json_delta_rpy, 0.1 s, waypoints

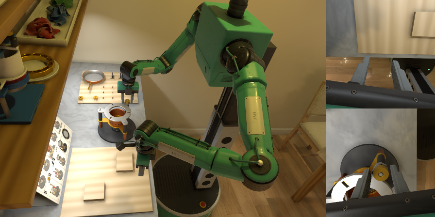R 482 -71 154, 0 -1 -100, -100 -1 0, 38. L 445 409 201, 0 0 -100, -17 -99 0, 42. Base. Camera 562 965 1015, -21 -73 -65, -98 15 14

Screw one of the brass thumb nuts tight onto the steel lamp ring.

{"right": {"position": {"x": -0.7, "y": -0.4, "z": 1.4}, "rotation": {"roll": 0.2, "pitch": 0.2, "yaw": 48.9}}, "left": {"position": {"x": -0.1, "y": -0.7, "z": 0.3}, "rotation": {"roll": 0.1, "pitch": 0.0, "yaw": 0.0}}, "base": {"forward": 0.4, "left": 0.7, "turn_left": 0.0}}
